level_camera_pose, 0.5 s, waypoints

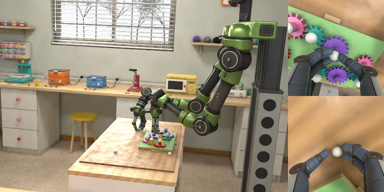R -7 647 2114, 0 100 -1, 64 1 77, 28, tips 0 -23 146, 12 22 146, -12 22 147. L 90 601 1941, 0 100 0, -8 0 100, 10, tips 0 12 144, 12 -15 146, -12 -15 146. Base. Camera 1434, 1 20 98, 100 -4 0
R498662778500600499564501577028t500500500i500500500m500500500 L522650735500600500492500600010t500500500i500500500m500500500 B500500500

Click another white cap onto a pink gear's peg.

R498662779500600499564501577028i500501500 L523653735500600500492500600000t500485493i500511496m500512496
